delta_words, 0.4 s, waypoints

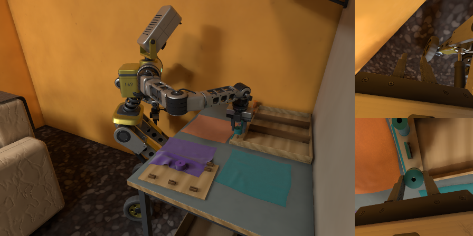R 290 506 915, 10 98 18, 88 0 -48, 41. L -185 811 1546, -9 99 14, 14 15 -98, 30. Base. Camera 1321, 0 44 90, 100 1 0

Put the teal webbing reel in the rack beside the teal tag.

R right 1 down 4 away 1 close 6 L right 0 B500500500
